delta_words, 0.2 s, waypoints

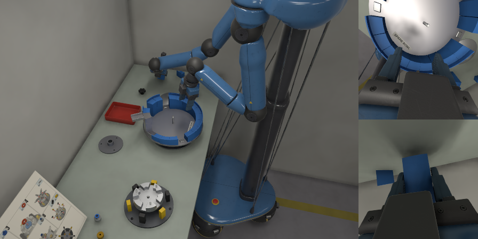R -93 1099 1622, 12 71 69, -97 -5 22, 49. L 46 941 1138, -15 99 8, -44 -14 89, 62. Base. Camera 1159, 1 68 73, 100 -2 0

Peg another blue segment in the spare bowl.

R right 2 down 8 near 3 ccw 2 tipright 3 close 10 L right 0 tipright 1 open 1 B500500500
